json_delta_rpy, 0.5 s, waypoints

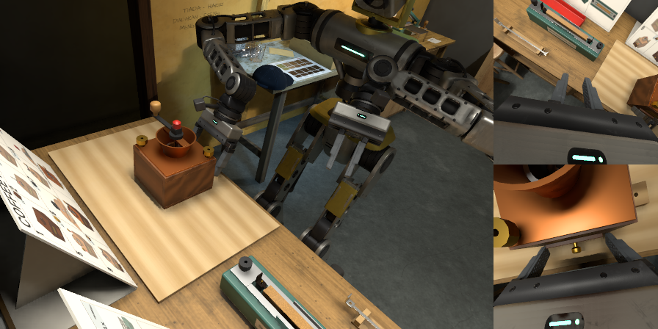R 530 -100 49, 46 -2 -89, -6 -100 0, 106. L 462 225 215, 63 23 -74, 34 -94 1, 28. Base. Camera 1056 455 643, -63 -49 -61, -70 70 16

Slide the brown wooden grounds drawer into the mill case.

{"right": {"position": {"x": -60.5, "y": 3.2, "z": 48.5}, "rotation": {"roll": 0.0, "pitch": -0.1, "yaw": -0.2}}, "left": {"position": {"x": 0.0, "y": -0.1, "z": 0.3}}}
